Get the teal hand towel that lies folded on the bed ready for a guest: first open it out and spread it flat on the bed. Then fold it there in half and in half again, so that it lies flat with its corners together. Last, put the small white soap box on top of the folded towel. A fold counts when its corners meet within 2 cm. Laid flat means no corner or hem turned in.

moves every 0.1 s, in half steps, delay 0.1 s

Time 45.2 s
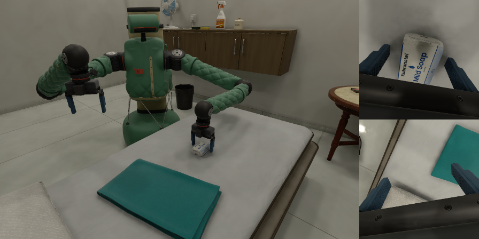C526 R406581437499600500600501505111e320576513 L527650472500600500580500440100e602599574

L493498493
hold
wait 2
L499496501500500500496
hold
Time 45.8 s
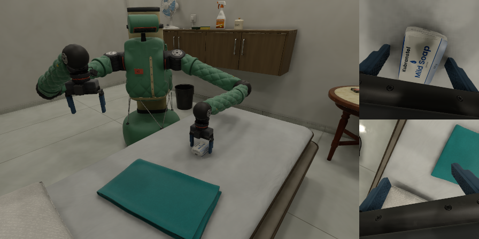C526 R406581437499600500600501505111e320576513 L525650470500600500581500441100e600599572

hold
L500496500500500500496
hold
L499496501500500500496
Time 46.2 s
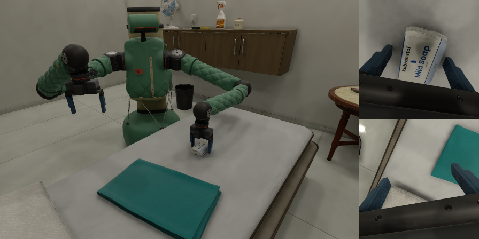C526 R406581437499600500600501505111e320576513 L525650470499600500581500441092e600599572

L499496501
L500496500500500500496
hold
L499496501500500500496
